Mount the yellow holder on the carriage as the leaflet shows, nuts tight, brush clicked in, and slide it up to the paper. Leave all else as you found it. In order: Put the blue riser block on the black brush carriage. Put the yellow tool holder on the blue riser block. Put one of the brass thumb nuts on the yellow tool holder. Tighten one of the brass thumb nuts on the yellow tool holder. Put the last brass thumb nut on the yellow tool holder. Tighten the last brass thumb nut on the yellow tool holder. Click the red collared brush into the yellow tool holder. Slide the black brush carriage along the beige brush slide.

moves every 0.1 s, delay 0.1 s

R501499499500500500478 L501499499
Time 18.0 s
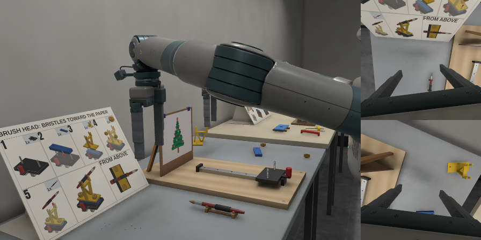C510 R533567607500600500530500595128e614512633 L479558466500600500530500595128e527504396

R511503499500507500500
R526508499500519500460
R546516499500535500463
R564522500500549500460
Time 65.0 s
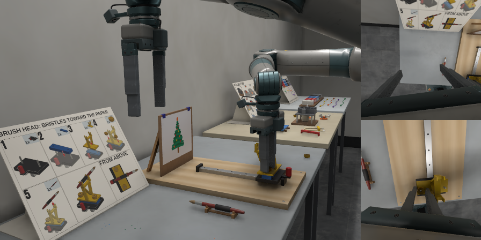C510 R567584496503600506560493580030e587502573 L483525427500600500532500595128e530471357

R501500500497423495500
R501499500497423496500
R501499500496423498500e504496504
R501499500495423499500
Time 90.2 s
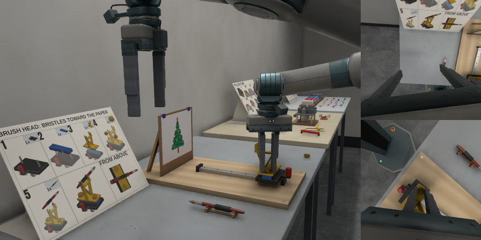C510 R567585496500600500400500499024e593524577 L483525427500600500532500595128e530471357

R501499500500501500510
R501499500500501500507
R501499500
hold
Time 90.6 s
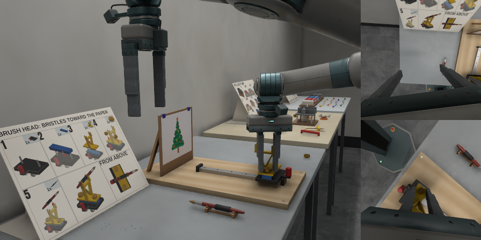C510 R567585496500600500400500499034e593524577 L483525427500600500532500595128e530471357

R501497500
R501485500
R501468500
R502447502
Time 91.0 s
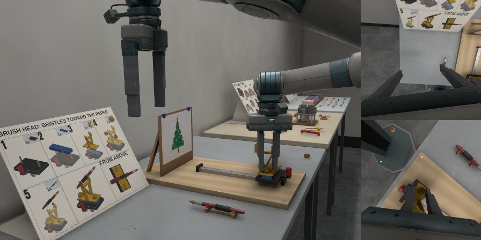C510 R567583496500600500400500500031e593524577 L483525427500600500532500595128e530471357

R503430507500498500500e498450506
R506421516500486500500e507432513 Le498503504
R510421526501472500500e521424521
R516436540501458499500e538437531
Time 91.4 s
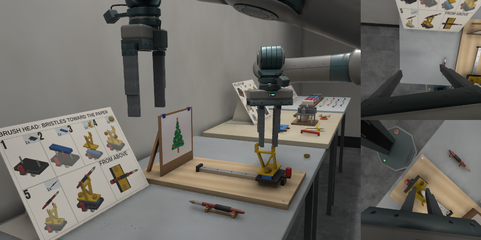C510 R568565498499600500400499496031e593510578 L483525427500600500532500595128e530471357

R520454552500449499500e551462536
R522479561500445499500
R523499566500443500500
R525514566500443500503
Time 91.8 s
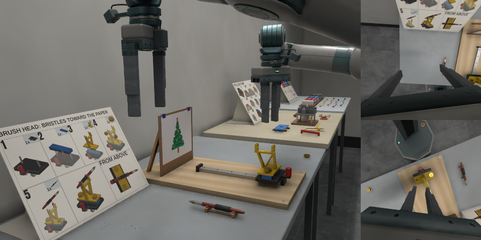C510 R573549515500600500418500443031e607495589 L483525427500600500532500595128e530471357

R527523565501443500500
R530527562501443500500
R533529559501443500500
R535529557501444500503e578515520
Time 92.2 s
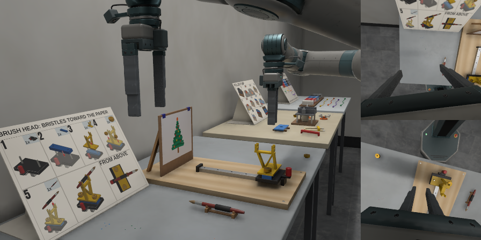C510 R582556535500600499466499406034e629503600 L483525427500600500532500595128e530471357

R538529554501444500500
R541529552501444500500
R543529550501444500500
R546529548501445500500
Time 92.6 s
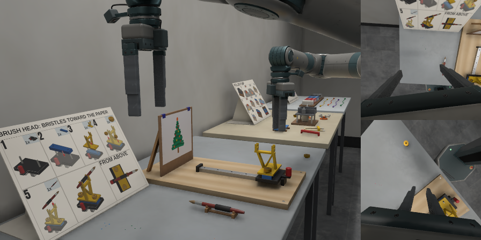C510 R593565552500600500525500403037e655507606 L483525428500600500532500595128e529471357

R548528546501445500504
R551529545500445500500
R554530545500445500500
R558531545500453500500
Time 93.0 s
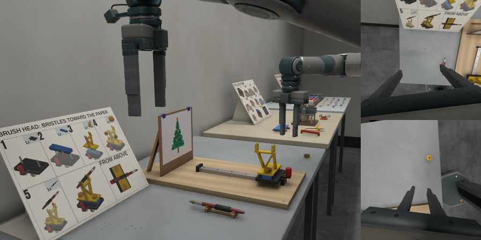C510 R608575567500600499575500434041e681507605 L483525428500600500532500595128e529471357

R560531545501469500500e576482478
R557528542501484500500
R547523534
R535516523
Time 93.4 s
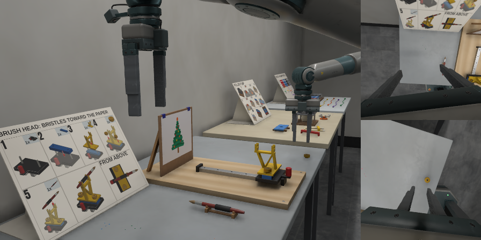C510 R626584581500600499593500462041e705501599 L483525428500600500532500595128e529471357

R520509513
hold
hold
hold
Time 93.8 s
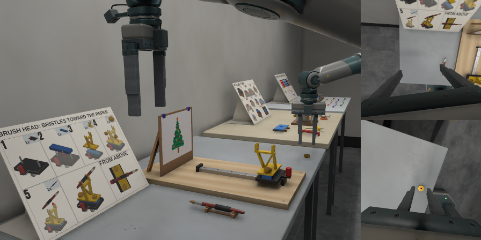C510 R632588585500600500593500463041e714498595 L483525428500600500531500595128e529472358

hold
hold
R501499499
hold
R500499498
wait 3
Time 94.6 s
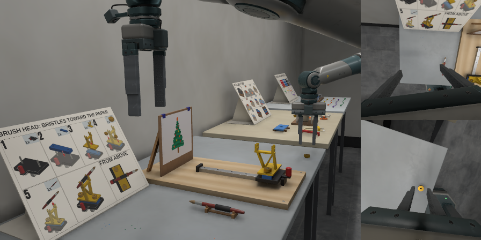C510 R632588585500600500593500463041e714498595 L483525428500600500532500595128e529471358

R501501496
R500503494
R500508493
R499512493
R500518494
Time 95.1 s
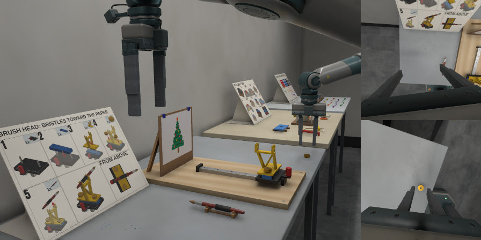C510 R632589584500600500593500463041e713498595 L483525428500600500532500595128e529471357

R500521495
R500522497
R500521498
R501517499
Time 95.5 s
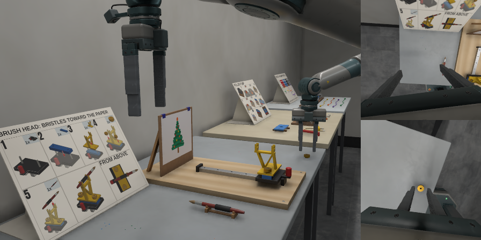C510 R632595583500600500593500463041e711499596 L483525428500600500532500595128e529471357

R500512499
hold
hold
hold
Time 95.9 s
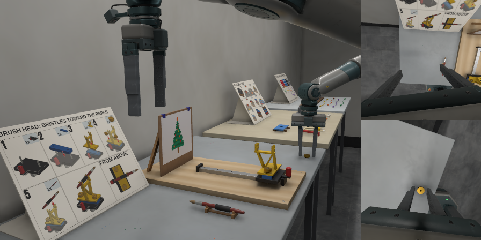C510 R632600583500600500593500463041e709500597 L483525428500600500532500595128e529471357

hold
R501499499500500500460
hold
hold
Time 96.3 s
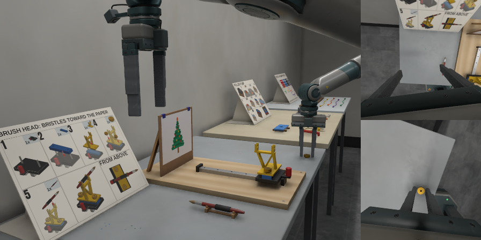C510 R632600583500600500593500463024e709500597 L483525428500600500532500595128e529471357

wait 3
R501487499
R499475498500497500500
R491466493500485501500
R480463486500471500500
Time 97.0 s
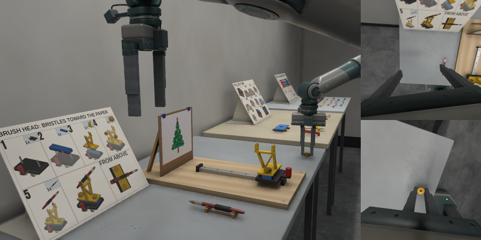C510 R632598583500600500593500463024e710499597 L483525428500600500532500595128e529471357

R465467477500455500500
R452472470500444500500
R443478464501438500500
R440481460501435500500
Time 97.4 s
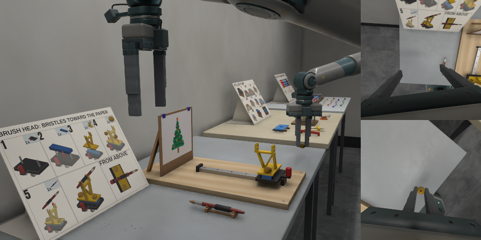C510 R623587577500600500600500503024e703501600 L483525428500600500531500595128e529471357

R442483455500434500500e416523517
R446484449500433500500e412519511
R451485444500433500500e411514506
R455485440500433501500
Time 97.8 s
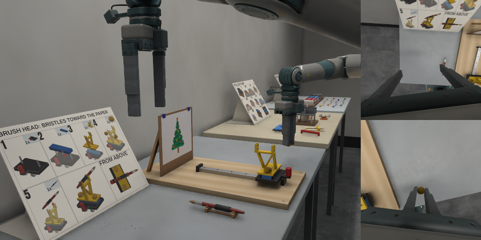C510 R604582564500600500574500567024e678509606 L483525428500600500532500595128e529471358

R461485436500434500500
R465485433500434500500
R469485431500433500500
R473486430500434500500
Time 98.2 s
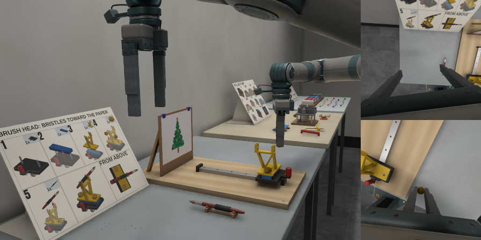C510 R591578546500600500511500599024e651512605 L483525428500600500532500595128e529472357

R477487431500436500500e415500473
R480487434500440501500
R485489446500450500500
R490492459499463500500
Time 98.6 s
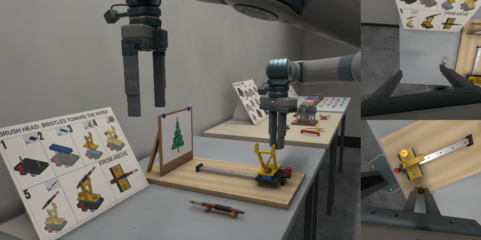C510 R582574524500600501444499583024e623513598 L483525427500600500532500595128e530472357

R495495475499477500500
R498497487
hold
hold
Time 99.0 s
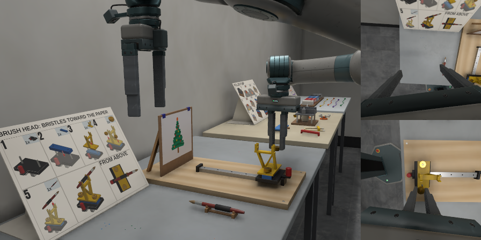C510 R579572514500600500420500560024e611513592 L483525427500600500532500595128e530472357

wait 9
R501499500
hold
hold
R500505501
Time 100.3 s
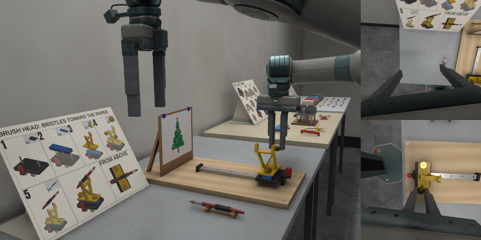C510 R579572514500600500420500559024e611513592 L483525427500600500532500595128e530472357

R499512503
R498517504
R497518504
R498515503
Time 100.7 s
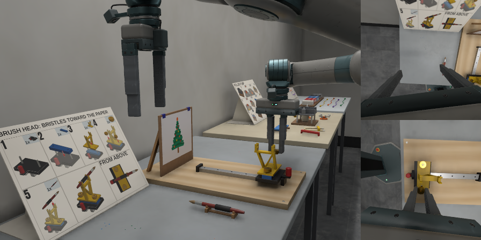C510 R579576515500600500419500559024e612515592 L483525427500600500532500595128e530472357

R499512501
R501509500
R501508499
R501508499
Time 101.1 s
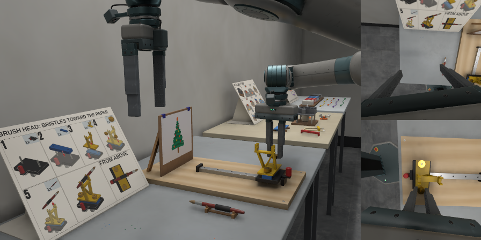C510 R578580515500600500420500559024e613518592 L483525427500600500532500595128e530472357

R501508500
R501508500
R501508500
R501506500
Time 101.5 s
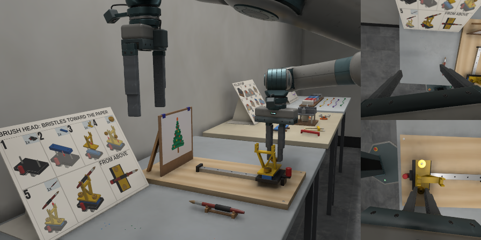C510 R578583515500600500420500559024e613519592 L483525427500600500532500595128e530472357

hold
hold
hold
R501501500500523500500
R501501500500547500500
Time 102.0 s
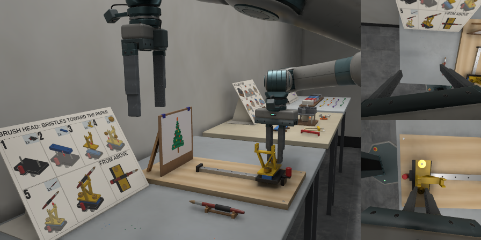C510 R578583515500600500420500559024e614520592 L483525427500600500532500595128e530472357

R502501500500566500500e500506498
R501501499500574500500
R501501499500576500500
R501501499500577500500
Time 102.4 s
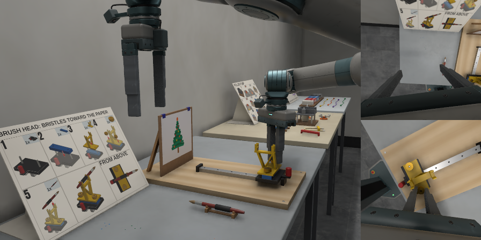C510 R578583515500600500464500593024e614522592 L483525427500600500532500595128e530471357

R501501499500578500500
R501501499500578500500e500507499
R501501499500578500500
R501501500500578500500
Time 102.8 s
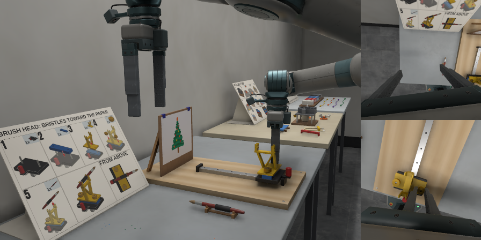C510 R578584515500600500544500590024e613524591 L483525427500600500532500595128e529471357

R500501500500578500500
R500501500500578500500
R500501500500578500500
R500501500500579500500e501508499
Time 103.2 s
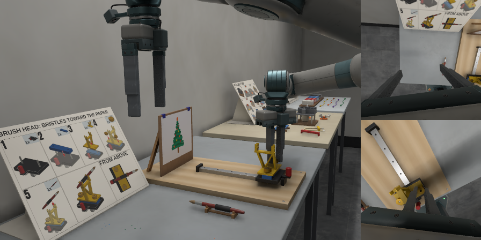C510 R578584514500600500593500537024e613527590 L483525427500600500532500595128e529471357

R500501500500579500500
R500501500500578500500
R500501501500578501500
R501501501500578501500
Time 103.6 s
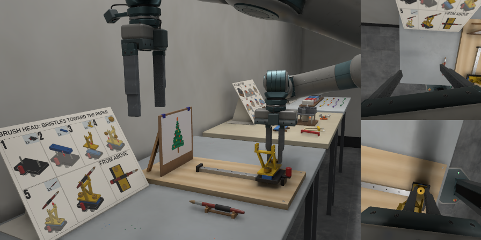C510 R578584514500600500585500447024e613529590 L483525427500600500532500595128e529471357

R501501501500578501500e502509498
R501501501500578500500
R501501501500578500500
R501501501500579500500
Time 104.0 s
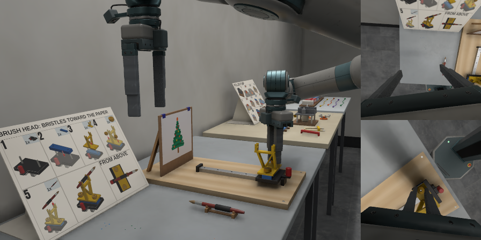C510 R578584515500600500518500402024e614532590 L483525427500600500532500595128e529471357

R501501501500579500500
R502501501500578500500e502509498
R502501501500578500500
R502501501500578500500
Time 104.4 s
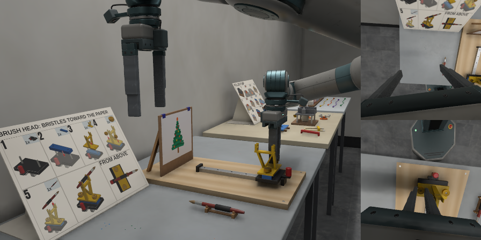C510 R578584515500600500438500421024e615535589 L483525427500600500532500595128e529471357

R502500500500578500500
R502500500500562500500
R501500500500539500500
hold
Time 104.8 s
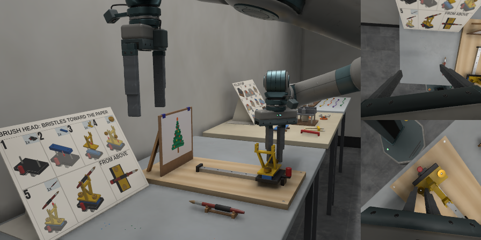C510 R578584515500600500401500490024e615538588 L483525427500600500532500595128e529471357

R501500500
hold
hold
R501500499498477502510e503471511
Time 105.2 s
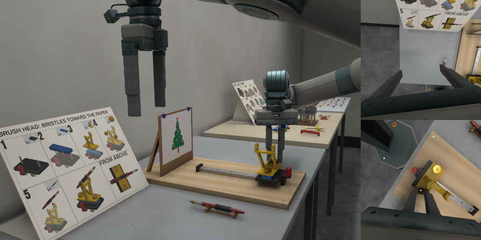C510 R578584515500600500400500505024e615539588 L483525427500600500532500595128e530471357

R501499499497454503507e505446519
R501499499496435505500e509444520
R501498499497427505500
R501498499498424505500
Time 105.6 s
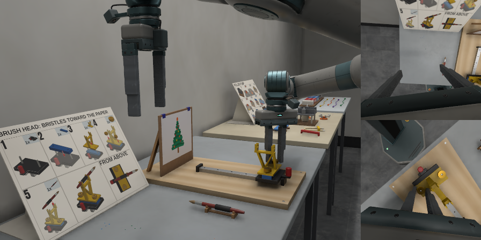C510 R578584515498600498405498469031e616527592 L483525428500600500532500595128e529471357

R501499500500423505500e505489504
R501499500501423505500
R501499500502423505500
R501499499502423505500e500492501
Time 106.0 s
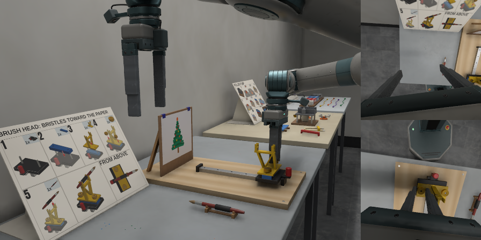C510 R578584515497600494458493410031e618522594 L483525427500600500532500595128e529471357

R501499499503423505500
R501499500503423505500
R501499500503423505500
R501499500503423504500e499491502
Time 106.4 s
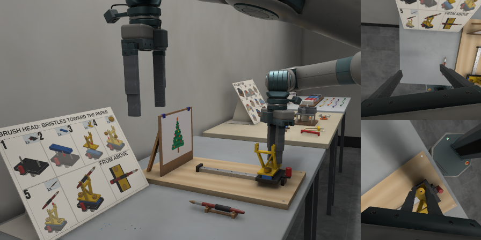C510 R578584515496600494539496408031e618520594 L483525427500600500532500595128e529471357

R501499500503423504500
R501499500503423504500
R501499499503423504500
R501499499503423504500e498493501
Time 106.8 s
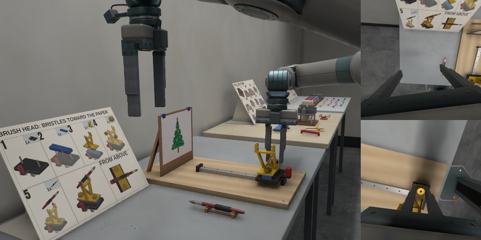C510 R578584515496600494594502467031e618517595 L483525427500600500532500595128e530471357

R500499499502423505500
R501499500502422505500
R501500500503422505500e500492501
R501499500503423505500
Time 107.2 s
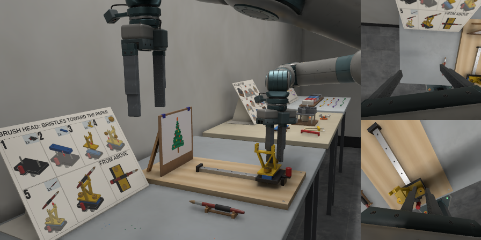C510 R578584515496600494588506548031e618515595 L483525427500600500532500595128e530472357

R501499500503423505500
R501500499503423504500
R501499500504422503500
R501499500505421503500e491490496
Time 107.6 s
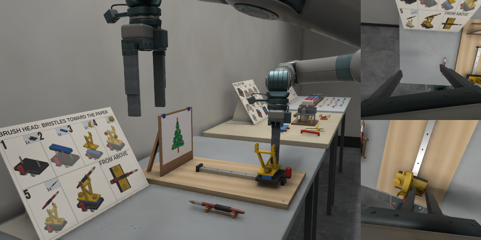C510 R578584515496600494523507597031e618513595 L483525427500600500532500595128e529471357

R501499500506419501500
R501499499507421499500
R501499499506441499500
R501499499503465499500
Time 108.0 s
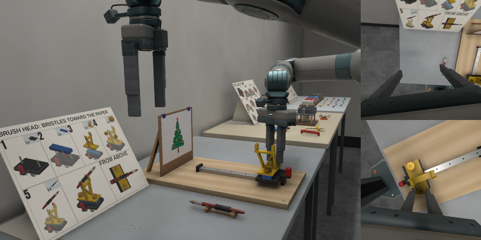C510 R578584515499600497441501581031e614510593 L483525427500600500532500595128e530471357

R501499500
hold
hold
hold
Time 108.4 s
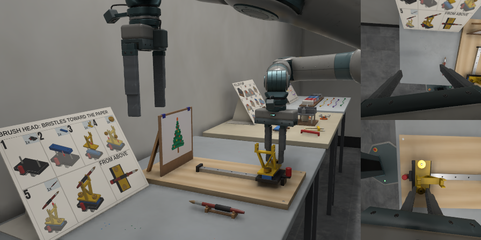C510 R578584515500600500420500560031e612509592 L483525427500600500532500595128e530471357

R501500500500523500469
R501500500500546500500
R501500499500565500500e499503499
R501500499500573500500
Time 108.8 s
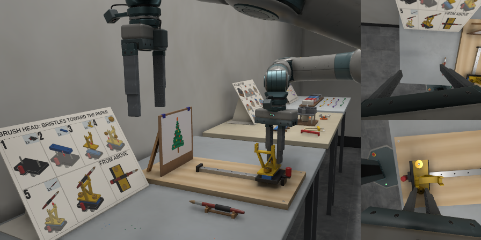C510 R578584515500600500432500573024e612510592 L483525427500600500532500595128e530471357

R501500500500576500500
R501500500500577500500
R501500500500577500500
R501500500500577500500e500507499
